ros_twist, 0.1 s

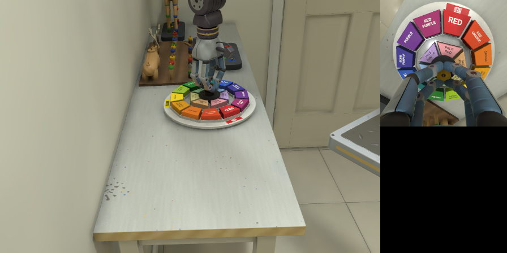R 808 106 69, 0 0 -100, -19 98 0, 0, tips 19 -7 146, 18 6 146, -18 7 145, -18 -6 145. Base. Camera 14 685 550, 71 -45 -54, -56 -83 -5

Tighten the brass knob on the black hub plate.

twist: {linear: {x: 0.000, y: 0.000, z: 0.000}, angular: {x: 0.03, y: -0.03, z: -1.98}}
gripper: {position: 0.000}
thumb: {thumb_x: 0.000, thumb_y: 0.000, thumb_z: 0.000}
index: {index_x: 0.000, index_y: 0.000, index_z: 0.000}
middle: {middle_x: 0.000, middle_y: 0.000, middle_z: 0.000}
ring: {ring_x: 0.000, ring_y: 0.000, ring_z: 0.000}
cmd_vel: {linear: {x: 0.000, y: 0.000}, angular: {z: 0.00}}
